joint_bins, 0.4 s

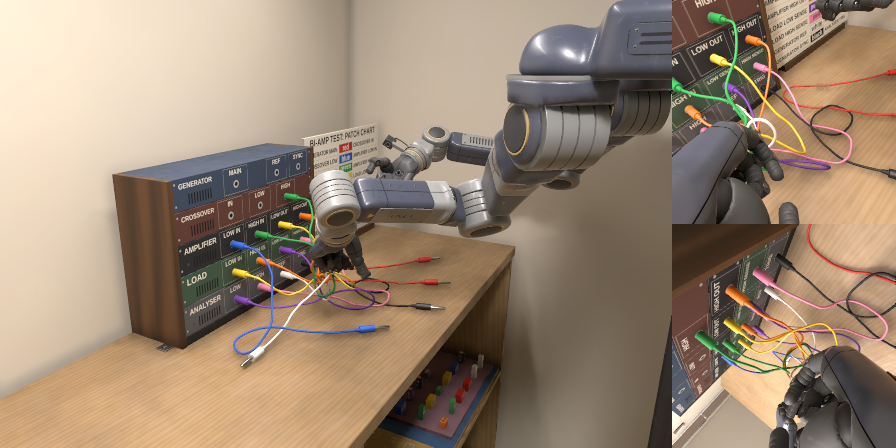R joints 45 59 -75 81 115 -59 104, 539 -18 1073, 3 97 25, 18 24 -95, 12, tips 17 28 107, 17 66 108, 7 44 74, -10 41 66, -21 39 59. L joints -42 56 93 109 -14 -115 -65, 425 161 938, -18 -41 -89, -93 38 1, 11, tips 17 -29 107, 17 -66 108, 7 -44 74, -10 -40 66, -21 -39 60. Torso joints 613. Base. Camera -133 907 1311, 61 -74 -28, -78 -63 -1

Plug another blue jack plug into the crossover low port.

129 128 128 129 128 128 128 33 128 128 128 128 128 128 128 128 128 128 128 128 128 128 128 159 107 118 70 139 135 93 30 128 128 128 128 128 128 128 128 128 128 128 128 128 128 128 127 128 128 128
